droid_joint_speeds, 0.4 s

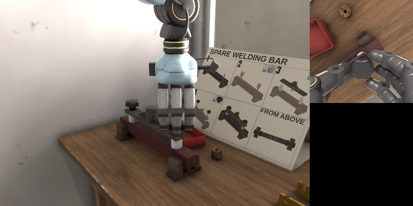R joints 15 56 -43 90 46 53 114, 602 -506 138, 0 0 -100, -99 15 0, 46, tips 0 -32 175, 30 21 175, 0 37 179, -30 21 175. Torso joints 580. Camera -69 -401 426, 94 -7 -33, -9 -100 -3

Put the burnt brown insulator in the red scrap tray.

[0.02, -0.07, -0.05, -0.09, -0.09, 0.14, 0.01, 0.69, 0.000, 0.002, 0.002, 0.000, 0.008, 0.005, 0.000, -0.010, -0.001, 0.000, 0.009, 0.005, -0.001]
